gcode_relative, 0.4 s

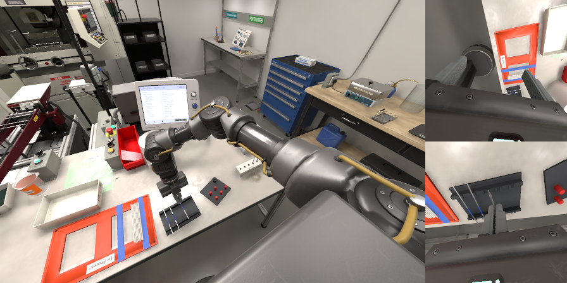R 471 -81 72, -29 -1 -96, 4 -100 0, 2. L 421 404 347, 0 -1 -100, 87 -50 1, 110. Base. Camera 122 -40 722, 62 -38 -69, -51 -86 0

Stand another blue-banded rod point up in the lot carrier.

T1 G91 G1 X19.1 Y-100.3 Z28.5 A1.4 B-19.2 C6.5 S0.0
